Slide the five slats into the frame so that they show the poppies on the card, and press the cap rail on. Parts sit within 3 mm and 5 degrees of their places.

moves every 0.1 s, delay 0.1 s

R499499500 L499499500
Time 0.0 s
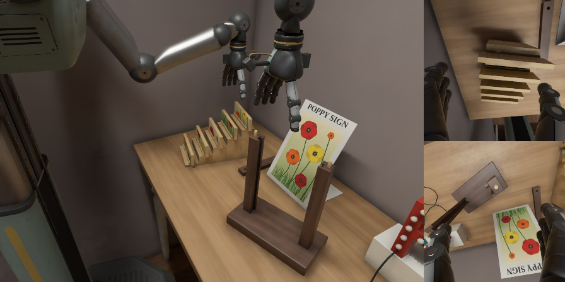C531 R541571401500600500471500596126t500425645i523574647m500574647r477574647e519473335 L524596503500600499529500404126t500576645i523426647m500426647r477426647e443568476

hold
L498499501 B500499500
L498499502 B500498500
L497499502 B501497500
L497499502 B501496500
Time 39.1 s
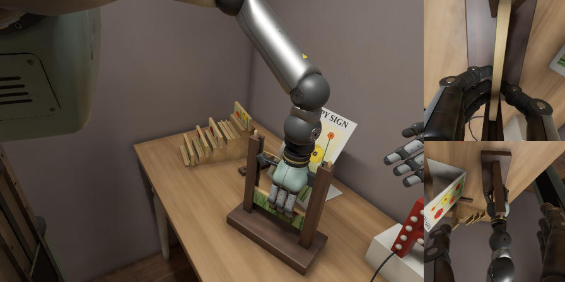C531 R589567354449579535443500418126t500425645i523574647m500574647r477574647e550479295 L550629379500600500568500574007t500515645i523490646m500490647r477490647e513509424

L499505501
L499504500500501500500
L498505500
L498505500500500500500
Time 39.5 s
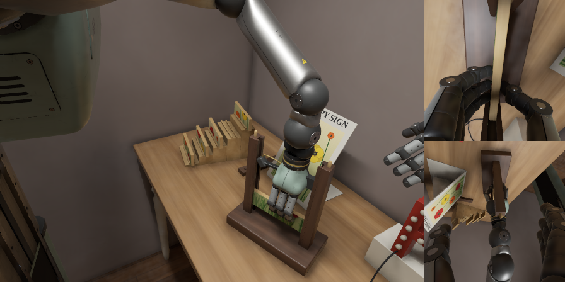C531 R589567354449579535443500418126t500425645i523574647m500574647r477574647e550479295 L550631379500600500568500573007t500515645i523490646m500490647r477490647e513510422

L498505500
L498504500
L498504500
L499504500
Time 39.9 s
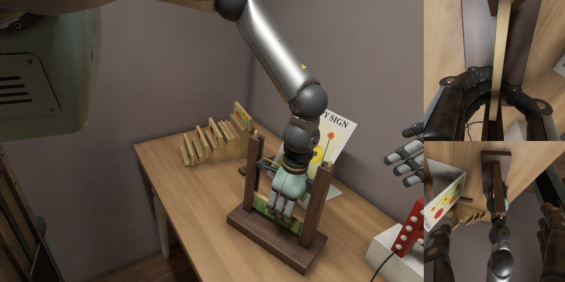C531 R589567354449579535443500418126t500425645i523574647m500574647r477574647e550479295 L550634379500600500568500573007t500515645i523490646m500490647r477490647e513512422

L499504500
L499504500
L499504500
L498504500
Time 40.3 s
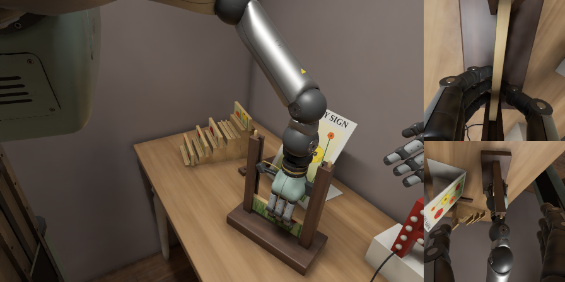C531 R589567354449579535443500418126t500425645i523574647m500574647r477574647e550479295 L550636379500600500568500573007t500515645i523490646m500490647r477490647e513513421

L498504500
L499505500
L499504500e497510500
L499502500e497511501
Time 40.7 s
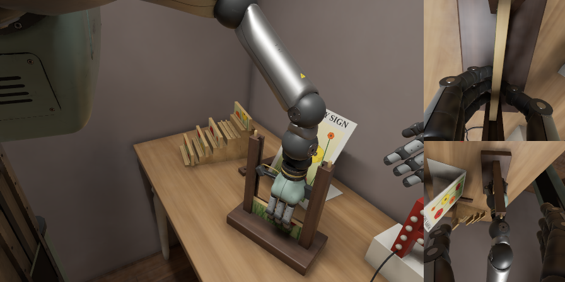C531 R589567354449579535443500418126t500425645i523574647m500574647r477574647e550479295 L550638379500600500568500573007t500515645i523490646m500490647r477490647e513515420

L499502501
L499502501
L499499500
hold
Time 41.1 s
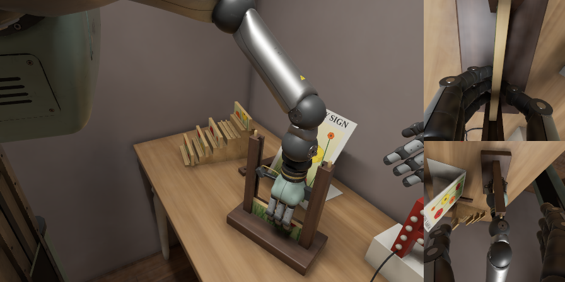C531 R589567354449579535443500418126t500425645i523574647m500574647r477574647e550479295 L550639379500600500568500573007t500515645i523490646m500490647r477490647e512518421

hold
hold
hold
hold
